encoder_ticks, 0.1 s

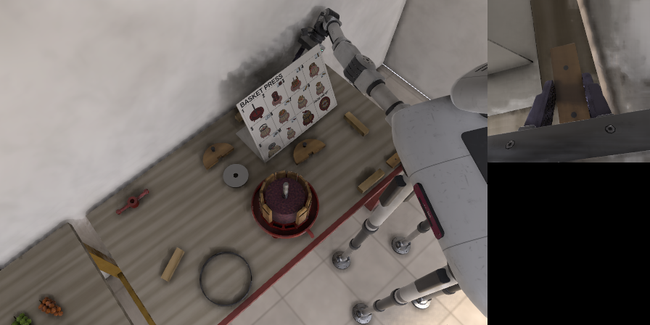R joints -21 92 124 34 97 99 -125, 871 232 787, -30 64 -71, 90 43 1, 35. Torso joints 556. Base. Camera -218 624 2147, 44 -3 -90, -22 -97 -8
1806,3096,3461,2433,3150,3180,623,35,556,0,0,2048

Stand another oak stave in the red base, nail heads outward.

1793,3149,3449,2462,3139,3217,637,29,555,0,0,2048
